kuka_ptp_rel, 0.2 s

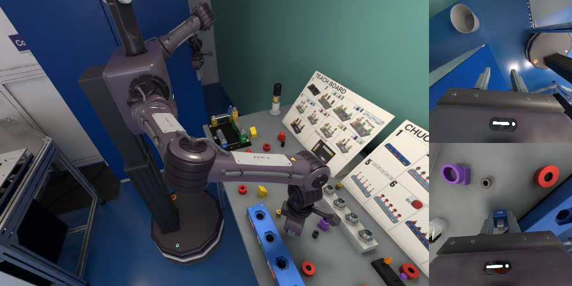R joints 103 77 -125 81 -68 7 -43, 428 -533 34, 0 1 -100, -68 -73 0, 27. L joints 115 3 106 108 65 18 -48, 323 532 143, -1 0 -100, -43 -90 0, 46. Torso joints 791. Base. Camera 180 -795 707, 10 74 -66, 97 -22 -11

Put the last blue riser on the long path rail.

R: PTP_REL {A1 3.39, A2 1.45, A3 2.10, A4 1.24, A5 -5.40, A6 -0.84, A7 -0.67}
R: GRIP(0.9)
